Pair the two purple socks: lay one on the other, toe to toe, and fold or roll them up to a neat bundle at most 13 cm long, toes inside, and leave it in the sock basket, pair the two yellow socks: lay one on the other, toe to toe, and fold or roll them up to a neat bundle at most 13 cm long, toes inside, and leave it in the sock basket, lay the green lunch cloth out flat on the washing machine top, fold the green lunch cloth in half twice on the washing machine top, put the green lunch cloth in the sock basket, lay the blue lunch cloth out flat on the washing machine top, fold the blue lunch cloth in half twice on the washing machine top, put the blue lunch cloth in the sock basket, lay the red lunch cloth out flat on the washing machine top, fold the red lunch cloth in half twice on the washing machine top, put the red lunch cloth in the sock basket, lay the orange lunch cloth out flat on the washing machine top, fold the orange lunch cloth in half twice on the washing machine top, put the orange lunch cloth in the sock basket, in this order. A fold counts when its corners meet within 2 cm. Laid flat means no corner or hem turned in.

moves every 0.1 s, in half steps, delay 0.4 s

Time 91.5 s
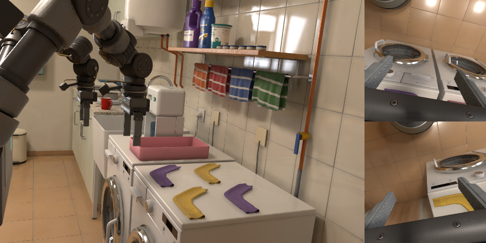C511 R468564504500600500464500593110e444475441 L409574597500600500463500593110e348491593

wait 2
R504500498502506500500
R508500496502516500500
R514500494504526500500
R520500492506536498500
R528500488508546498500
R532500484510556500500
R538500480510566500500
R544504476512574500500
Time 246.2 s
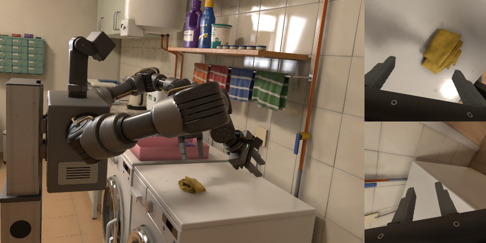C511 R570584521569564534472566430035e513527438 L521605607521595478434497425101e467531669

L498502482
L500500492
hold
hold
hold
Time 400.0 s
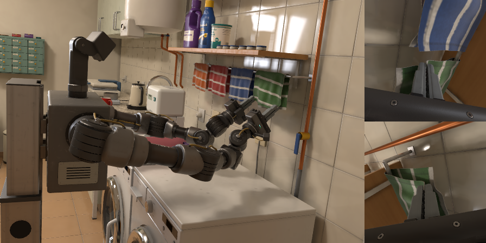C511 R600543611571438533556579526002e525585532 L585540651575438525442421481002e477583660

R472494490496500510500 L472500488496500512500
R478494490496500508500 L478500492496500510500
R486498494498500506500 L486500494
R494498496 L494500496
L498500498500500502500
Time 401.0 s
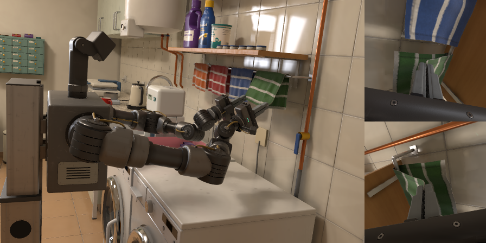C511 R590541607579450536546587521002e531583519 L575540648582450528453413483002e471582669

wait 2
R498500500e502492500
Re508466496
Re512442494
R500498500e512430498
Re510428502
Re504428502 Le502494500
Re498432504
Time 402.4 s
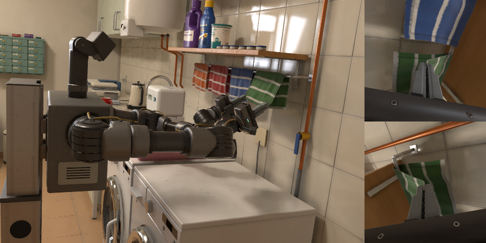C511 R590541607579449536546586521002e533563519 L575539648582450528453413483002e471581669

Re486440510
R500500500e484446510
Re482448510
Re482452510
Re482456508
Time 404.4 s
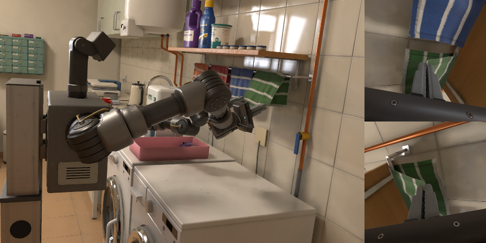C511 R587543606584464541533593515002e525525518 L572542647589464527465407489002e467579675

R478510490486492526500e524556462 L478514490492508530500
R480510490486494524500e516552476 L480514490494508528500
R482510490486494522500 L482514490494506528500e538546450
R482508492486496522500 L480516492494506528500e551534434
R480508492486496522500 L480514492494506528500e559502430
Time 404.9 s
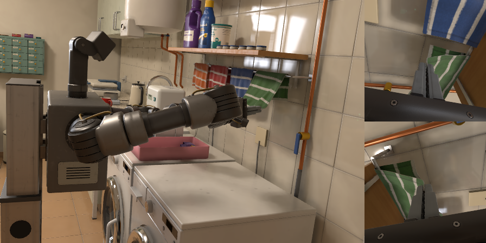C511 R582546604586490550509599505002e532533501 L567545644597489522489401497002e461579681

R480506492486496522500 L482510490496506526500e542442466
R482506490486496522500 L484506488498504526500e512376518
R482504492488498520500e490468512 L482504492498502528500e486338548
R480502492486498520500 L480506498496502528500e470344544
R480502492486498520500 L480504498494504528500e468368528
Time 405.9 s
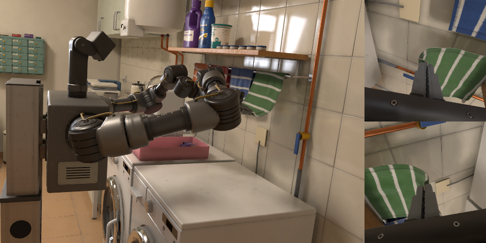C511 R571550599577535553471594480002e531532502 L556550640593535513535406505002e465550678

R480498492486498518500e482466508 L480498492496502522500e486438486
R480498490486498518500 L480498492498502522500e486442484
R480498490488498518500 L480496488498502522500e486444482
R478498490488498516500e484474508 L478496488498502522500e488448480
R476496488488500514500e478466506 L474496488498500520500e488450480
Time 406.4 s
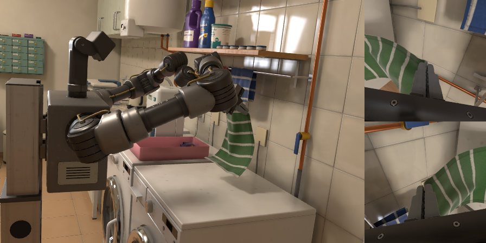C511 R567549597568554550457584468002e526520503 L552550638584554509554416506002e460532676

R472496486488502514500e474460506 L470496488498500518500e486452480
R466494484490504516500e470458506 L466496486498498520500e484450478
R462494484490504518500e468456506 L464494484498496520500e482446472
R460494482488504516500e466456506 L460494480496494520500e482446470
R460494480488506516500e464456508 L458494478496494520500e482448470
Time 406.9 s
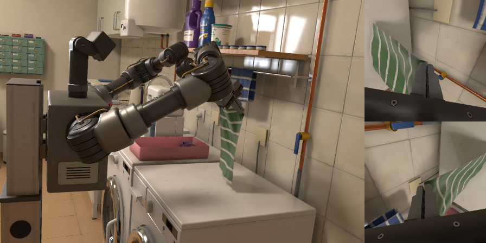C511 R562549595559567545447574459002e522514505 L547549635574567507567426506002e458521672

R458494480488508516500e462458508 L458494480498494520500e482452468
R458494482490508514500e464462506 L460494482498494518500e482456468
R462494482490506512500e466466506 L464494484498492516500e484462470
R468496484492506512500e472472504 L468494484498494514500e486468474
R476498488494504510500e478480506 L474496486500494510500e488474478
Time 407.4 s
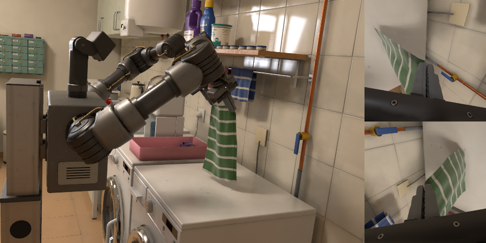C511 R552548590550579535434561455002e513501507 L536548631560580508579439511002e452506664

R484498492496504506500e482484504 L482498492500496508500e490480484
R490498496e488488502 L490500496e494488490
R494498498498500502500
hold
hold
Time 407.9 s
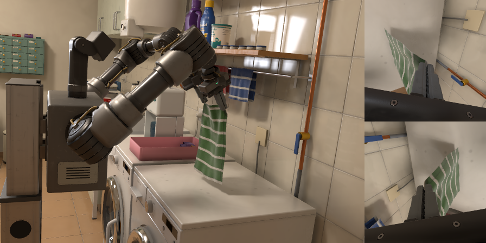C511 R544547586544586527427551455002e507496508 L528547627551586510584448516002e449499659

hold
R500500500
hold
hold
hold
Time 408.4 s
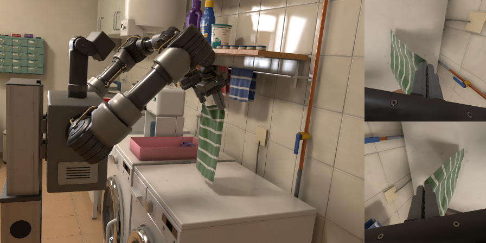C511 R543546586542587526426550455002e505494508 L527547627549587510585450517002e448497658

hold
R500500500
hold
hold
hold
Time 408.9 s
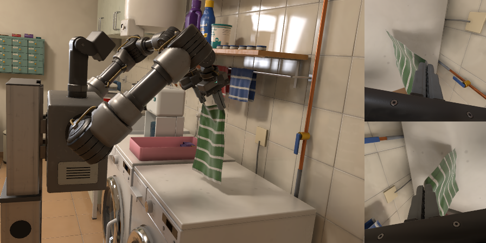C511 R543546586542587526426550455002e505494508 L527547627549587510585450517002e448497658

hold
hold
hold
hold
hold
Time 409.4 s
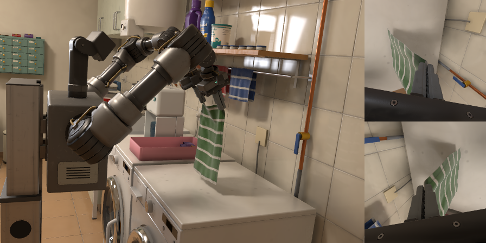C511 R543546586542587526426550455002e505494508 L527547627549587510585450517002e448497658

hold
hold
hold
hold
hold
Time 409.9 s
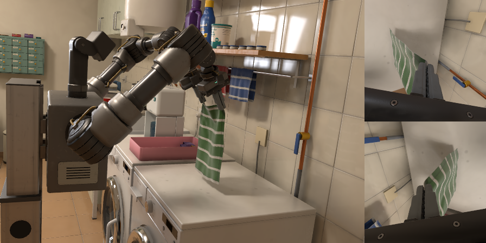C511 R543546586542587526426550455002e505494508 L527547627549587510585450517002e448497658

hold
hold
hold
hold
hold
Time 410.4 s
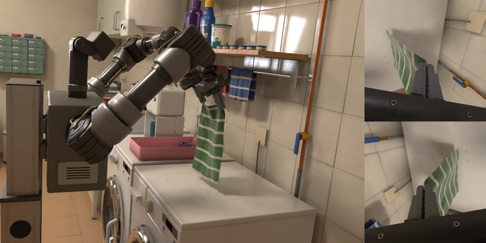C511 R543546586542587526426550455002e505494508 L527547627549587510585450517002e448497658

hold
hold
hold
hold
hold
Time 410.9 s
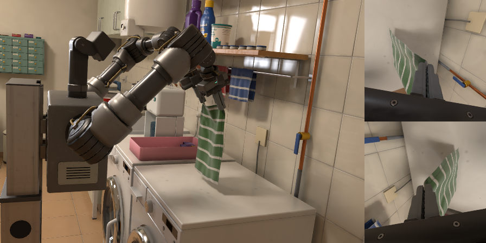C511 R543546586542587526426550455002e505494508 L527547627549587510585450517002e448497658

hold
hold
hold
hold
hold
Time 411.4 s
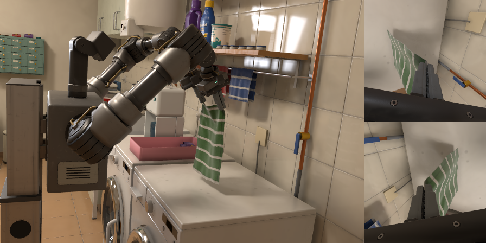C511 R543546586542587526426550455002e505494508 L527547627549587510585450517002e448497658

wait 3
R504500500 L504500500
R508500502502502498500e494496498 L510500500e496494494
R518502502502502496500e492494500 L518502502500498498500e498492490
R524502502502502496500e494494500 L524502504500496496500e500492488
R532504504502504496500e494496502 L530504504500496494500e504492486
R538506506504504494500e494496504 L538506506502496494500e504490480
R544506506504504494500e500502506 L544506506502496492500e508490476
R548506504504504492500 L548506506502496492500e510494474
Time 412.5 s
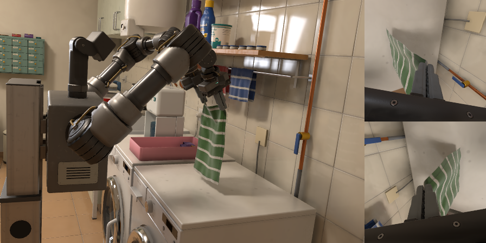C511 R545547586544586526426551456002e504493508 L530547627550586510584449517002e448496656

R552506504504504492500 L550506506502496492500e518502478
R554508506504506492500 L552508508502496492500e526510482
R554506508504506492500 L554508510502494490500
R554508508504506492500 L554508510504494490500
R552506506504504492500 L550506508504494490500
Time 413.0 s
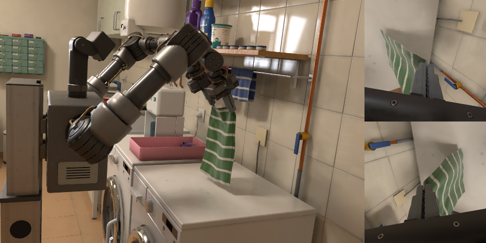C511 R556548587549583527428556460002e505495510 L540548628554583513581444520002e451495650

R550506506504504492500 L548506506502496492500
R546506506504504492500 L546504506502496492500
R540506506504504492500 L542504506502496492500
R534504506504504494500 L534504506502496492500
R528502504504504496500 L528504504
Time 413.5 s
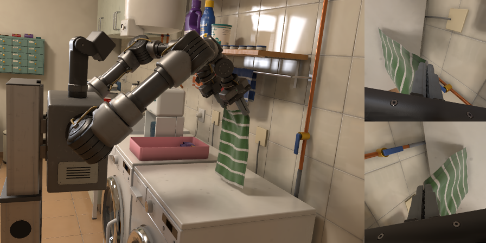C511 R569550589556579527430562465002e508499514 L553550631559578518575438522002e459499646

R520500502502502496500 L520502504500498496500
R514500500 L512500502
L506500500
hold
hold
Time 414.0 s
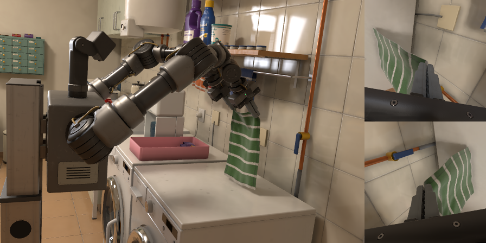C511 R579551590560575527432566469002e511502516 L563552632563575520572434523002e464502642

hold
R496504500 L496504500
R494508498 L492508498
R488516494500502500500 L486516496500498500500
R484522492500502502500 L482522492500498502500
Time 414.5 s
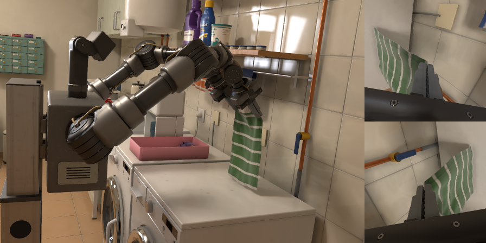C511 R580551590561575527432567469002e511503516 L564552632563575521571434523002e464502642

R478528490 L478528490
R476532490498502504500 L476530490498498504500
R472534490 L474532490498498504500
R472534490498502504500 L472534490498498504500
R470534488498502504500 L468536488500498504500
